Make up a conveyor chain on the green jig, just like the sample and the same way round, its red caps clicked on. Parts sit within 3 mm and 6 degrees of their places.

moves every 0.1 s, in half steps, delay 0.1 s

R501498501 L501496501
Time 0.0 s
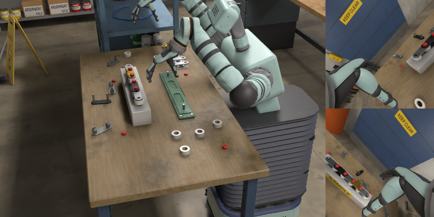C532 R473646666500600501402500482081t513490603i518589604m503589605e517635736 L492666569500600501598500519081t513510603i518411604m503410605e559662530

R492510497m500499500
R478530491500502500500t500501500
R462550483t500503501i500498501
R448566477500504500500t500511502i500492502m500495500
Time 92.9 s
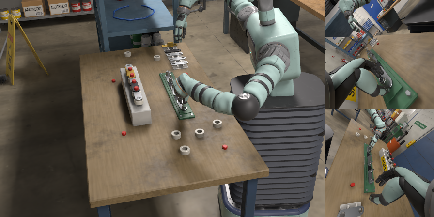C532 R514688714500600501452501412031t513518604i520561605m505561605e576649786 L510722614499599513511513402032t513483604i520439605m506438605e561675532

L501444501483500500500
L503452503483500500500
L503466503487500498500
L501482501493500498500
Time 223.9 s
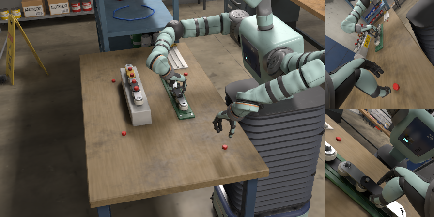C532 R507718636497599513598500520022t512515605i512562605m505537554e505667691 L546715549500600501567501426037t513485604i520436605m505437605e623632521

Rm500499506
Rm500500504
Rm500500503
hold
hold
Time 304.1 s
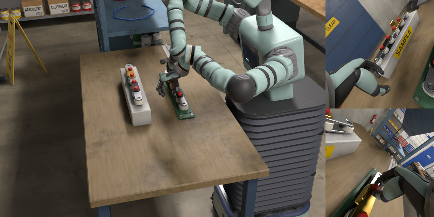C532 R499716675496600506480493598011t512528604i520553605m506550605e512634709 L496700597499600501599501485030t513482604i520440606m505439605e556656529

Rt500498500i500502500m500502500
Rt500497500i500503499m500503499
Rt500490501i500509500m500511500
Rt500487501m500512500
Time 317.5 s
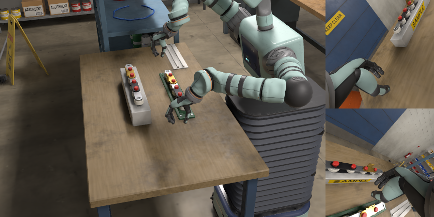C532 R486677646501600500418501557016t513525604i520554605m505554605e524613703 L505700548499600502599501485030t513482604i520440606m505439605e595651512

R498498504i500511500
Rm500506500
hold
hold
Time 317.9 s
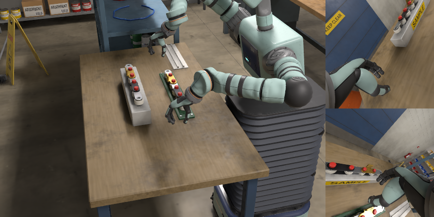C532 R485677647501600501418500557043t513511604i520567605m505567605e524613704 L505700548500600502599501485030t513482604i520440606m505439605e595651512

hold
hold
R501500504
hold
hold
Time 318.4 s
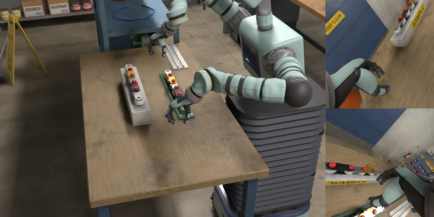C532 R485677647501600501418500557045t513510604i520568605m505568605e524613704 L505700548499600502599501485030t513482604i520440606m505439605e595651512

hold
hold
hold
hold
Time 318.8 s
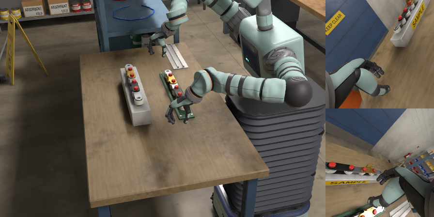C532 R485677647501600501418500557045t513510604i520568605m505568605e524613704 L505700548499600502599501485030t513482604i520439606m505439605e595651512

hold
hold
hold
hold
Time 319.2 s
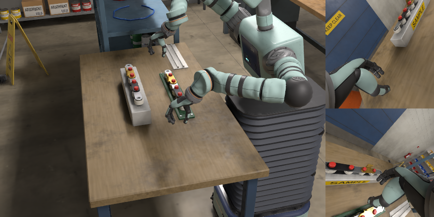C532 R485677647501600501418500557045t513510604i520568605m505568605e524613704 L505700548499600502599501485030t513482604i520440606m505439605e595651512

done
